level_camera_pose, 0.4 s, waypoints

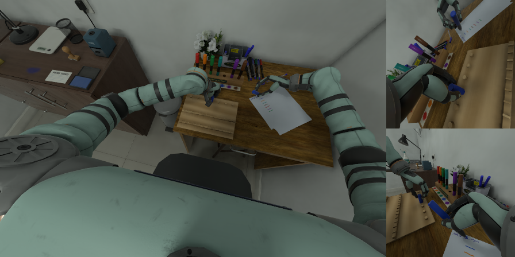R 275 492 353, -65 71 -27, -43 -4 90, 10, tips 12 27 105, 17 50 105, 3 50 105. L 75 536 361, -1 100 0, -76 0 -66, 17, tips 13 -25 104, 20 -55 105, 5 -54 106. Base. Camera 577, -3 94 35, 100 3 0
R569623338435571473457496590010t500500500i500500500m500500500 L519634340499600500424500434017t500500500i500500500m500500500 B500500500

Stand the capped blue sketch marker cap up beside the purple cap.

R566617338463593501446478581000t500513495i500493498m500496498 L519634340499600500424500434000t500497500i500507500m500506500
